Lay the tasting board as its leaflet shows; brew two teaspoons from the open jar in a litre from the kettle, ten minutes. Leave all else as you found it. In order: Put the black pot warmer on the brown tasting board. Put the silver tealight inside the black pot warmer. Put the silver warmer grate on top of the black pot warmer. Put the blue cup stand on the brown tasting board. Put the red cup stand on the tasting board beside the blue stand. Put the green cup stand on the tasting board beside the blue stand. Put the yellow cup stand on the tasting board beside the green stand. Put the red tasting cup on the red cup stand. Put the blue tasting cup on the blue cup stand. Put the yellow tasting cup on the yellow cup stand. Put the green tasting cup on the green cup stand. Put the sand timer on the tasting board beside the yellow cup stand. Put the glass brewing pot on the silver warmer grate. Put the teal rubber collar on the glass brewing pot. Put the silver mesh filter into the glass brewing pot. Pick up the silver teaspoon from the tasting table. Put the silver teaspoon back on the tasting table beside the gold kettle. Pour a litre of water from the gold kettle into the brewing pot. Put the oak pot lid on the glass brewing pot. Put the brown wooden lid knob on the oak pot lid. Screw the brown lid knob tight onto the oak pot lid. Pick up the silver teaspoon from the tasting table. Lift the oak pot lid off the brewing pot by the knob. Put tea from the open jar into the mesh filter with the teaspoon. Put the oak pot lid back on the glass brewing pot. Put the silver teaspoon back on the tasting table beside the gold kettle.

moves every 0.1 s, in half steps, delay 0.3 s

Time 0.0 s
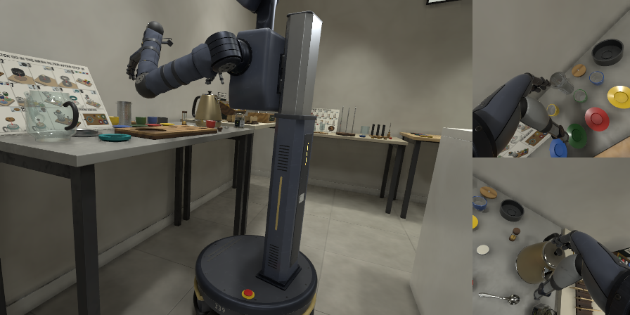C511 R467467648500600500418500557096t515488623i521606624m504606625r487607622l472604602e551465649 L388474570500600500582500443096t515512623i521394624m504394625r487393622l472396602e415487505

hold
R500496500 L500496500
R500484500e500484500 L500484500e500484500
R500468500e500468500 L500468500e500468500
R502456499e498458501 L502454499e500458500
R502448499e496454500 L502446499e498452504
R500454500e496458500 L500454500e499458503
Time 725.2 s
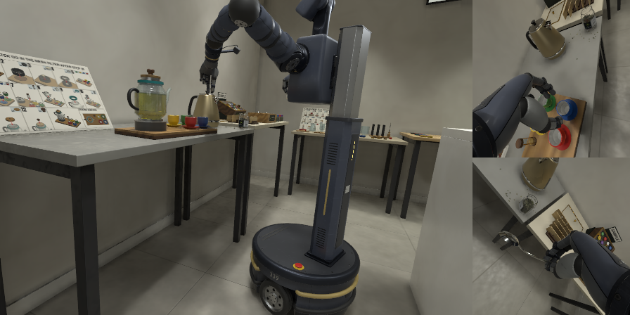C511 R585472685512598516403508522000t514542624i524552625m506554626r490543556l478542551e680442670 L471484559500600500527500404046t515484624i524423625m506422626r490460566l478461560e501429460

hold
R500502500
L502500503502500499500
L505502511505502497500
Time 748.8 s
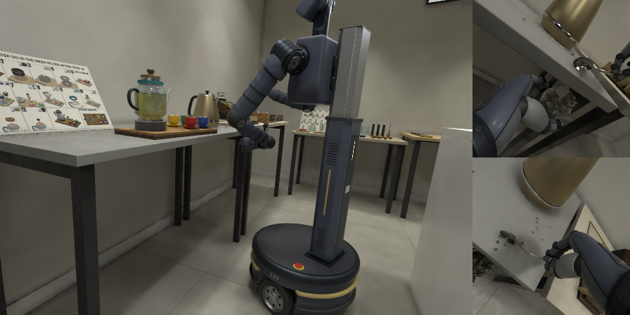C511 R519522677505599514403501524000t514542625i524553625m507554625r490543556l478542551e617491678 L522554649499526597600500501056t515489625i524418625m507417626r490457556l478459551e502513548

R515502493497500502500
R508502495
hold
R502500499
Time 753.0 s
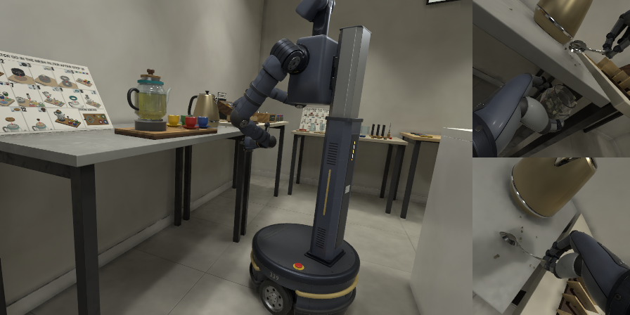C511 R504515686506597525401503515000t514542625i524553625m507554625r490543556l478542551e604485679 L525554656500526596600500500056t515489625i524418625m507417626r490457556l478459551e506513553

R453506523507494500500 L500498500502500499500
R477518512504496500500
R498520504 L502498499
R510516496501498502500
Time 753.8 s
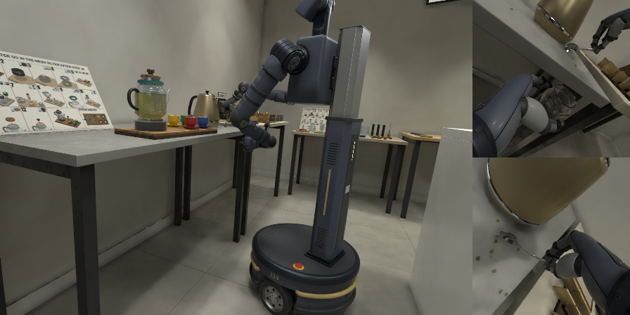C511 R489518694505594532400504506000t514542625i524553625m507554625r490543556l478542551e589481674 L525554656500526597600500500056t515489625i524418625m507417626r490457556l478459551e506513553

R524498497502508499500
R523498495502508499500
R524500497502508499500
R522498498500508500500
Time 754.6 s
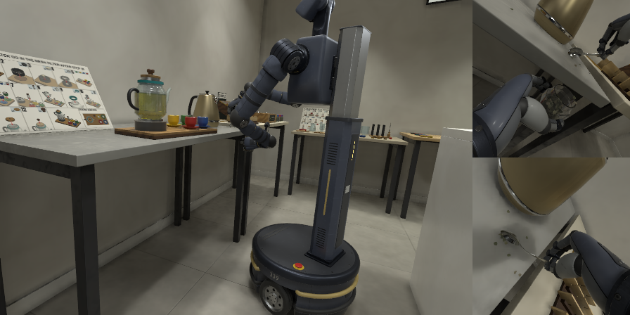C511 R498517692508594533401504514000t514542625i523553625m506554625r490543556l478542551e597483677 L525554656500526597600500500056t515489625i524418625m507417626r490457556l478459551e506513553

hold
R511500498500504500500
R520500494498510501500e516498507
R525500494498512501500e519500507
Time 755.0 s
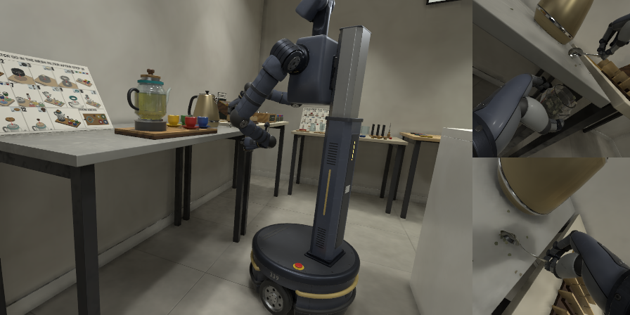C511 R498518692508594533401504514000t514542625i523553625m505554625r490543556l478542551e597484677 L525554656500526597600500500056t515489625i524418625m507417626r490457556l478459551e506513553

R525498494500510500500
R525502494499508498500
R522500493497508499500
R521502492
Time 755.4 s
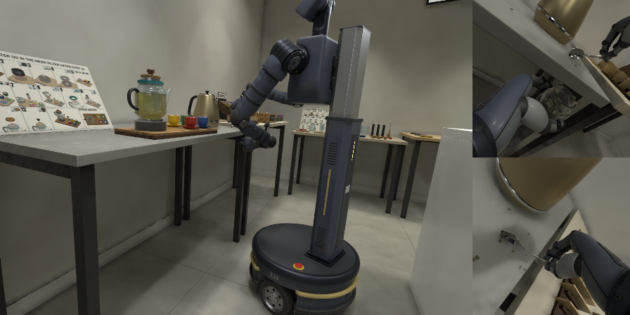C511 R503518691510594532402503522000t514542625i523553625m505554625r490543556l478542551e601484678 L525554656500526597600500500056t515489625i524418625m507417626r490457556l478459551e506513553

R522502491498502501500t502515494
R522502491497500502500
R522500491
R522502491496500500500
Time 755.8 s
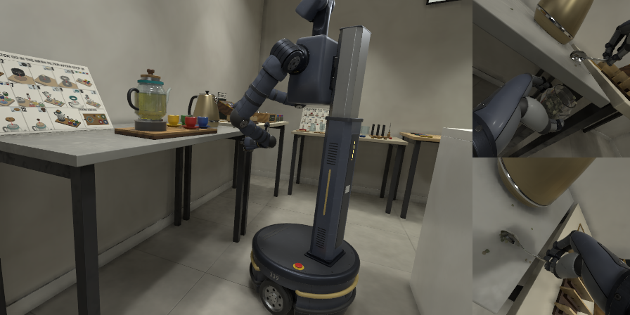C511 R508518689511595530403503525000t514542624i523553625m505554625r490543556l478542551e605485678 L525554656500526597600500500056t515489625i524418625m507417626r490457556l478459551e506513553

R522502491
R524502492497500499500
R524502490497500502500
R524502490
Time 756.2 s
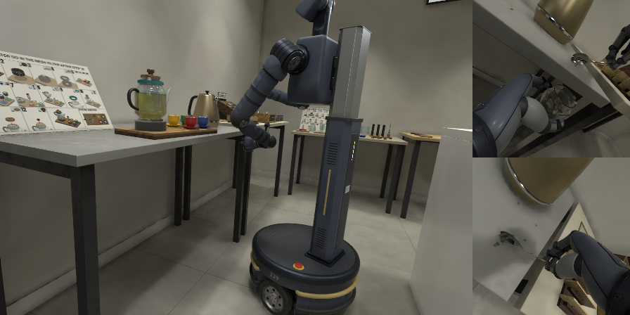C511 R512519687510596527403503525000t514542624i523553625m505554625r490543556l478542551e609486679 L525554656500526597600500500056t515489625i524418625m507417626r490457556l478459551e506513553

R522500491498500501500
R520500490497500499500
R521502489497500499500
R521502489498500501500
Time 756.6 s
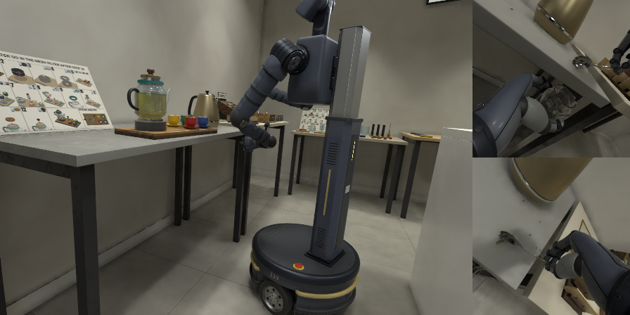C511 R518519685509596526403502525000t514542624i523553625m505554625r490543556l478542551e615487680 L525554656500526597600500500056t515489625i524418625m507417626r490457556l478459551e506513553

R522502491498500501500
R522502491
R520500490497500499500
R515500493
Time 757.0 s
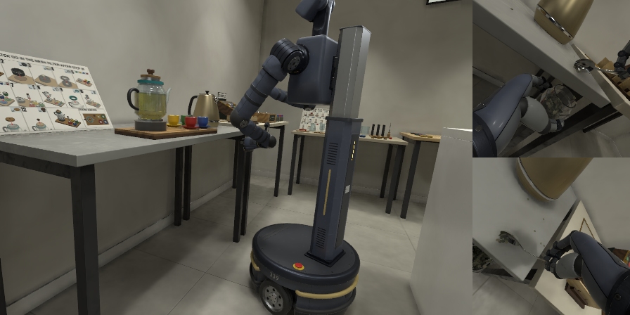C511 R523520683509597524403502525000t514542624i523553625m505554625r490543556l478542551e620488680 L525554656500526597600500500056t515489625i524418625m507417626r490457556l478459551e506513553

R508500495498500501500
R503500498
hold
hold
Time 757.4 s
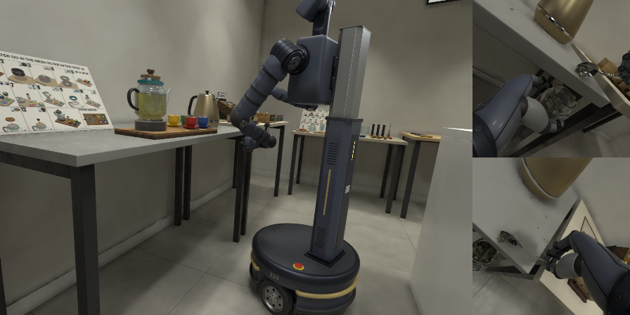C511 R526520681509597523403503525000t514542624i523553625m505554625r490543556l478542551e623488680 L525554656500526597600500500056t515489625i524418625m507417626r490457556l478459551e506513553

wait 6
R502500499 L499500498
R505500497 L498500497
R507500496 L500498496498500501500
R508500495 L501498497
R508500495
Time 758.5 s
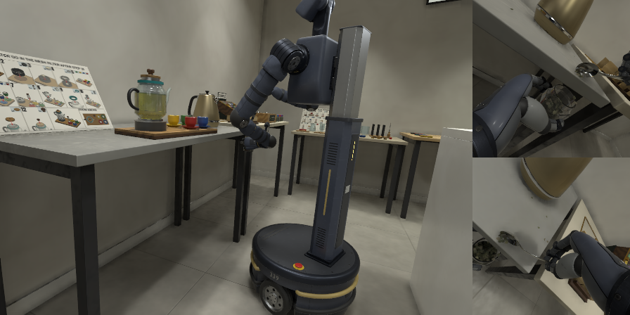C511 R526520681508597523403502525000t514542624i523553625m505554625r490543556l478542551e624488680 L524554656500526597600500500056t515489625i524418625m507417626r490457556l478459551e505513553

R510498494
R510498494t501515495
R511500495
R510500496
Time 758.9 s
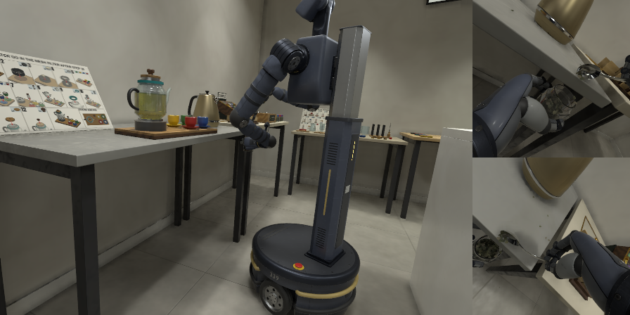C511 R528520680508597523403502525000t514542624i523553625m505554625r490543556l478542551e625488680 L524554655500526596600500500056t515489625i524418625m507417626r490457556l478459551e505513553

R508500495
R507500496
R505500497
hold
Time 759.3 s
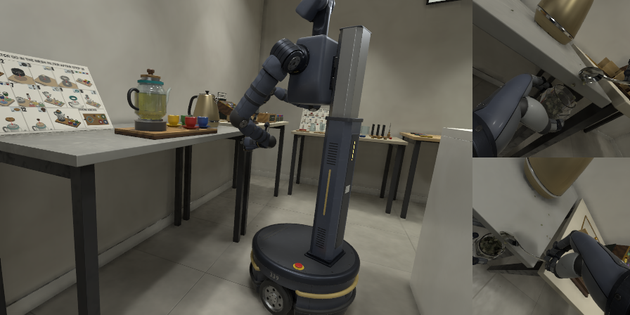C511 R530520679508597523403502525000t513542625i523553625m505554625r490543556l478542551e627488680 L524554655500526596600500500056t515489625i524418625m507417626r490457556l478459551e505513553

hold
hold
hold
hold
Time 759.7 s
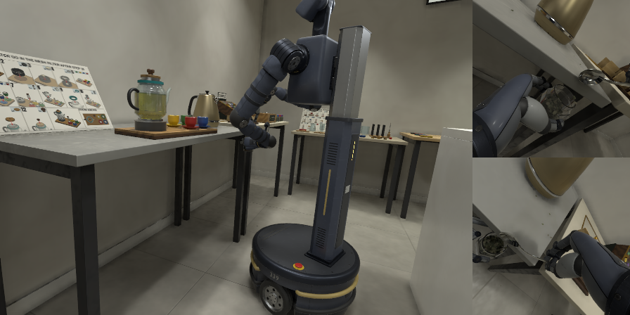C511 R531520679508597523403502525000t513542625i523553625m505554625r490543556l478542551e628488680 L524554655500526596600500500056t515489625i524418625m507417626r490457556l478459551e505513553

hold
hold
hold
hold
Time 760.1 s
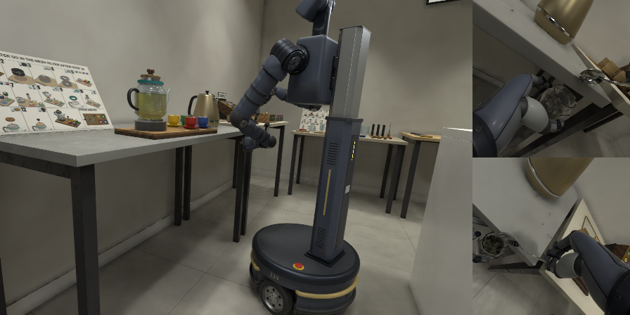C511 R531520679508597523403502525000t513542625i523553625m505554625r490543556l478542551e628488680 L524554655500526596600500500056t515489625i524418625m507417626r490457556l478459551e505513553

hold
hold
hold
hold
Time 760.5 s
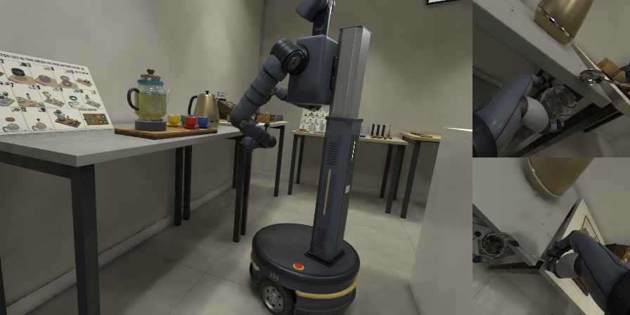C511 R531520679508597523403502525000t513542625i523553625m505554625r490543556l478542551e628488680 L524554655500526596600500500056t515489625i524418625m507417626r490457556l478459551e505513553

hold
hold
hold
hold
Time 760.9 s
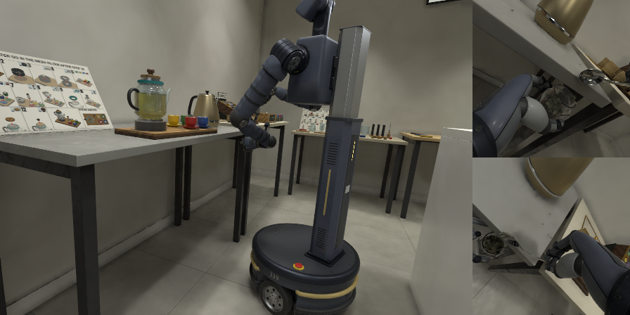C511 R531520679508597523403502525000t513542625i523553625m505554625r490543556l478542551e628488680 L524554655500526596600500500056t515489625i524418625m507417626r490457556l478459551e505513553

hold
R500494500
R500488500502500499500
R499478498
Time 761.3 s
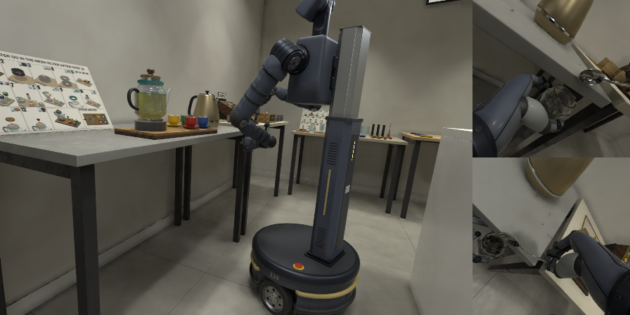C511 R531520679508597523403502525000t513542625i523553625m505554625r490543556l478542551e628488680 L524554655500526596600500500056t515489625i524418625m507417626r490457556l478459551e505513553

R500474496504500500500
R501474494508508502500
R502480496511518503500
R502488496513524501500
